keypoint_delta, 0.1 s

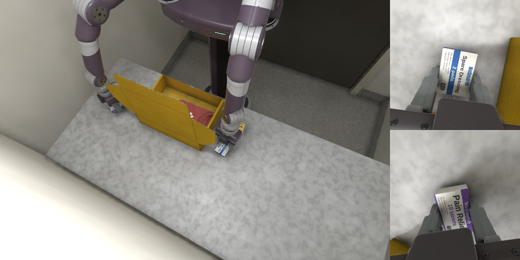R -460 1019 601, 0 100 0, -51 0 86, 44. L 43 1019 384, -10 99 -14, -82 0 58, 49. Base. Camera 1047, -8 91 41, 100 8 0

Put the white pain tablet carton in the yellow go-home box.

R499482504497500505502500497 L501488502504499497497499502
